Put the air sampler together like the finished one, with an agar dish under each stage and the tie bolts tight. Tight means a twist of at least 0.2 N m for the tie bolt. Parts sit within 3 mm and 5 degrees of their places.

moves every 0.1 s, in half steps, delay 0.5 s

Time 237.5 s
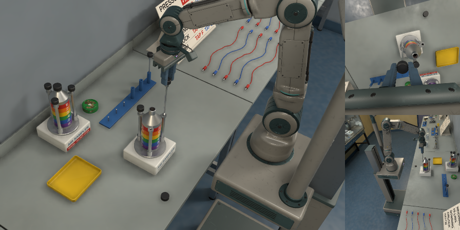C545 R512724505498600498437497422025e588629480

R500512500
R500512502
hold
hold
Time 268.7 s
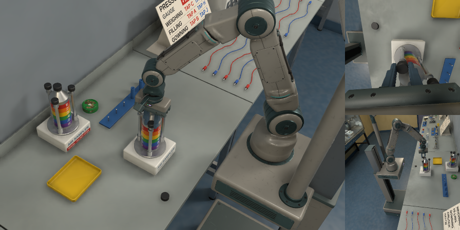C545 R499759486498600502413497549025e562637477

R498502500500594500500
R498502500500594500500
R498502500500596500500e493506471
R498502500500596500500
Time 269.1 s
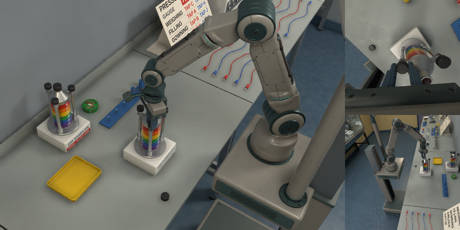C545 R498759487500600503466497594025e561638472

R498502500500596500500
R498502500500596500500
R498502498500596500500
R498502500500596500500
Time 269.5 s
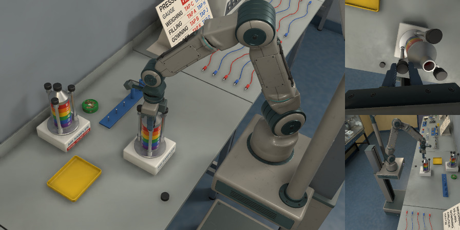C545 R498759488501600502533497594025e561638468

R498502500500594500500
R498502500500594500500e492512465
R498502500500596500500
R498502500500596500500
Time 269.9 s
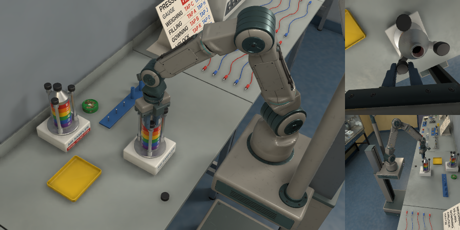C545 R499759488503600501586497550025e560639462

R498502500500596500500
R498502500500596500500
R498502500500594500500e489520459
R498502500500594500500
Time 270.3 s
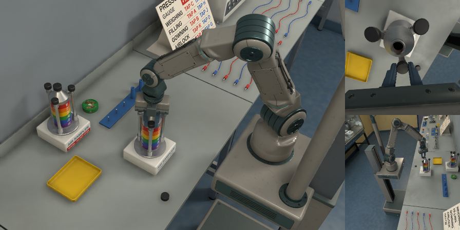C545 R500759489503600499599497483025e559641456

R498502500500596500500
R498502500500596500500
R498500500500596500500
R498500500500596500500e486534454
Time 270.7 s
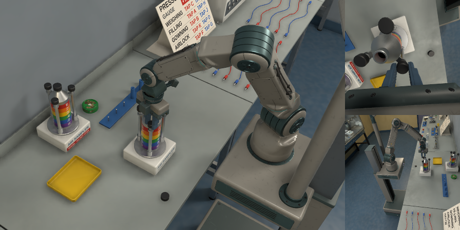C545 R501759488501600497564497424025e557644449

R498500500500592500500
R498500500500574500500
R498500500500554500500
R498500500500530500500
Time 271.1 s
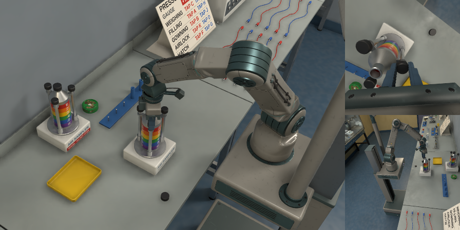C545 R501759487499600497500497400025e555649441

hold
hold
R498498500500500500514
R500498498500500500509
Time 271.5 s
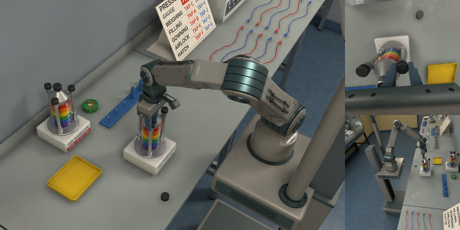C545 R501759487498600498444497417025e552655433

hold
R502498500500496500500
R500498502500478500500
R500500502500454500500
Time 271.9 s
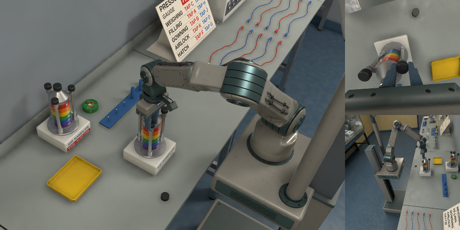C545 R501759487498600498437497423029e552656431

R500500502500426500500
R500500500500402500500
R500500500500392500500
R500500500500392500500
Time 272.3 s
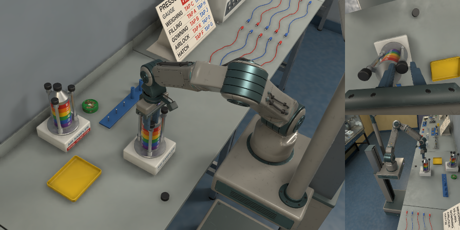C545 R501758486498600498439497421034e552656431

R500500500500392500500
R500500500500392500500e511476541
R502500500500392500500
R500500500498392500500
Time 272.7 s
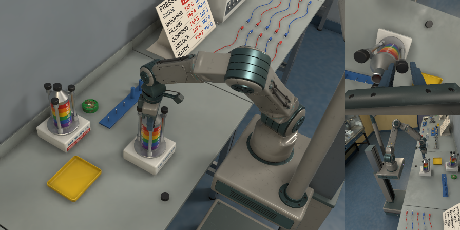C545 R501759487499600497493497400034e554651437

R500498500498392500500
R500498502500392500500
R502500500500392500500
R500500500500392500500e505492530
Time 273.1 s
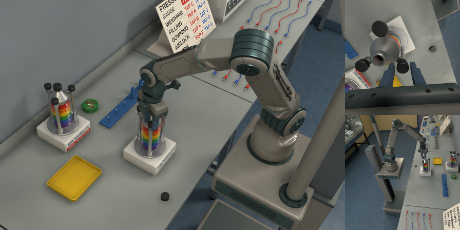C545 R500759488501600498567498426034e557645447

R500500500500392500500
R500498500500392500500
R500498500500392500500
R500500500500392500500
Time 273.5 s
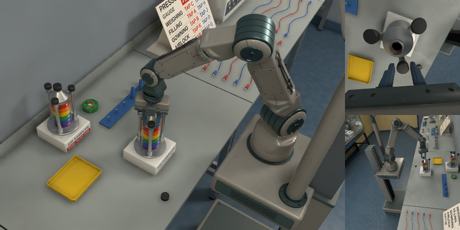C545 R500759489503600499600497496034e559641456

R500500500500392500500
R500500500500392500500
R500500500500392500500e503498520
R500500500500392500500
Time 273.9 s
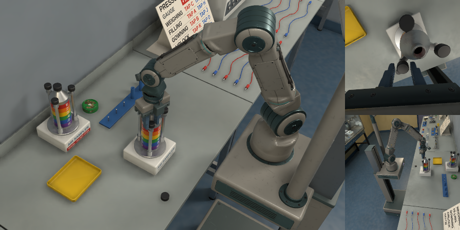C545 R499758488502600501572497569034e560639463

R500500500500392500500
R500498502500392500500
R500500502500392500500
R500500500500392500500
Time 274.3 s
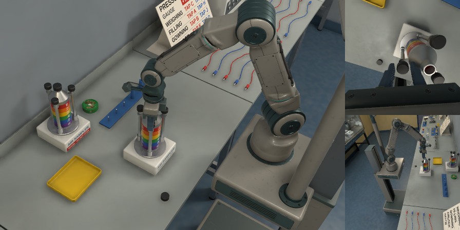C545 R498759487500600503501497600034e561638469

R500500500500392500500
R500500500500392500500e502498514
R502500500500392500500
R502500498500392500500
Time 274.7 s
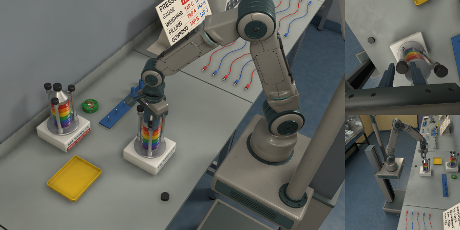C545 R498758486498600502429497570034e562638474

R500500502500392500500
R500500502500392500500
R500500500500392500500
R500500500500394500500
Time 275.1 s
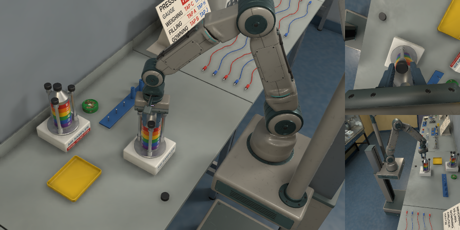C545 R499758486497600501400497498034e562637478

R500500500500414500500
R500500500500438500500
R500500500500466500500
hold
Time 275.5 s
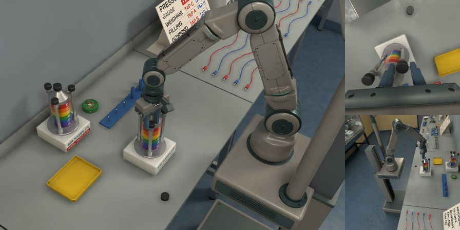C545 R501759486498600499432498427034e563638483

hold
hold
R502500500500500500466
hold
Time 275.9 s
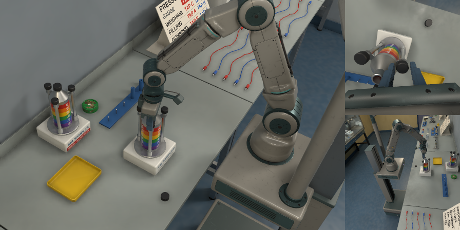C545 R501759487499600498482498402034e563638487

hold
hold
hold
hold
R500500500500504500500
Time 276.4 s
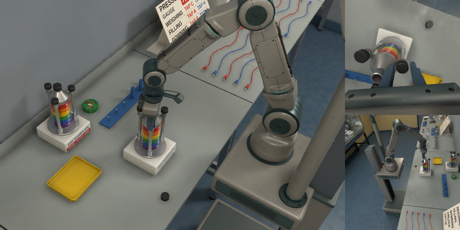C545 R501759487499600498484498401032e563638487

R500500500500520500500
R500500500500542500500
R500500500500568500500
R500500500500586500500
R500500500500594500500
R500500500500596500500
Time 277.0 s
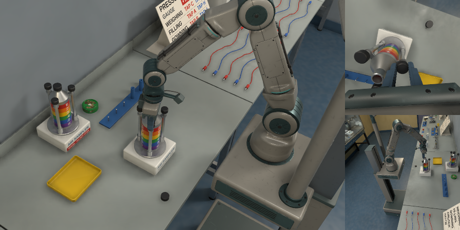C545 R501759487499600498482498402025e563638487

R500500500500598500500
R500500500500598500500
R500500500500596500500
R500500500500596500500
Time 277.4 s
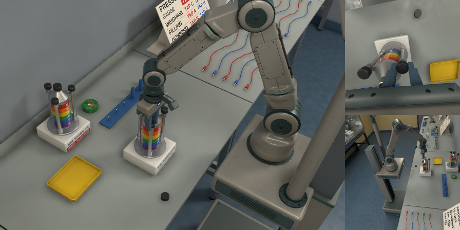C545 R501759486498600499435498424025e563638485

R500500500500596500500
R500500500500598500500
R500500500500598500500
R500500500500596500500
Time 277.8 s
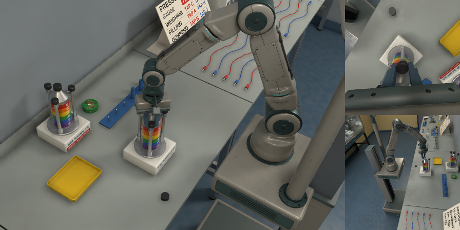C545 R500759486498600500401498486025e563637481

R500500500500596500500
R500500500500598500500
R500500500500598500500
R500500500500596500500e495502472
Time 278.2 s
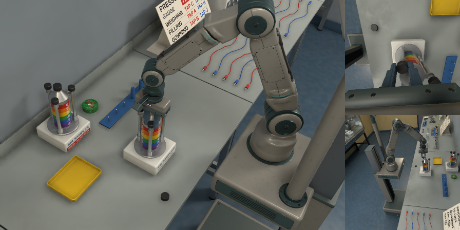C545 R499759486498600502416498554025e562638478

R500500500500596500500
R500500500500598500500
R500500500500598500500
R500500500500596500500
